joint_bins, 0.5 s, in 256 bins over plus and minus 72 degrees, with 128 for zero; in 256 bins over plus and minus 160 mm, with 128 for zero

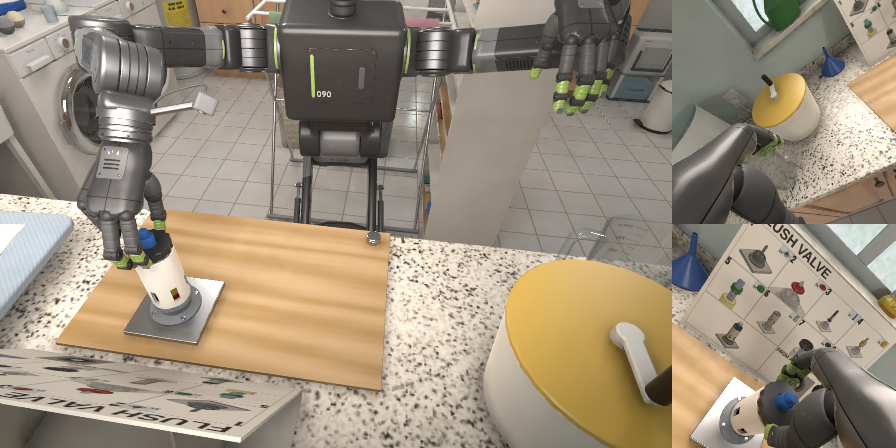R joints 117 42 -96 79 -103 73 -135, 645 -253 165, 0 0 -100, 100 -9 0, 49, tips 14 16 124, 24 79 125, 6 80 125, -10 40 61, -21 40 55. L joints 123 64 -65 106 -91 106 -139, 430 319 306, 0 0 -100, -100 0 0, 96, tips 15 12 123, 21 -106 124, 4 -106 125, -13 -107 122, -28 -104 102. Torso joints 207. Camera 1012 11 555, -73 -1 -68, -3 100 1

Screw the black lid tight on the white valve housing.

129 101 120 103 121 172 202 90 128 128 128 128 128 128 128 128 128 128 128 126 128 129 126 128 128 128 128 128 128 128 255 128 128 128 128 128 128 128 128 128 128 128 128 128 128 128 128
